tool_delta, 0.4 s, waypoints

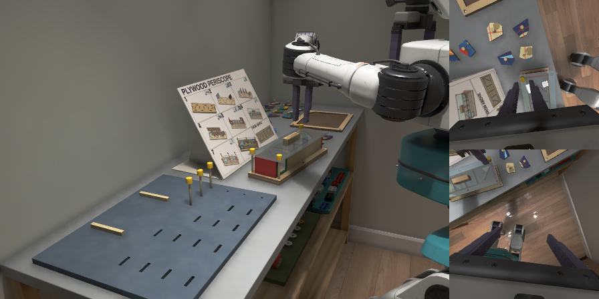R 554 188 1216, 0 100 0, 88 0 48, 128. L 257 366 1335, -1 100 0, 79 1 -61, 29. Base. Camera 483, -1 34 94, 100 2 0

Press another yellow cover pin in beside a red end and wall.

R500499500500500500500 L339515494500500500500 B500500500
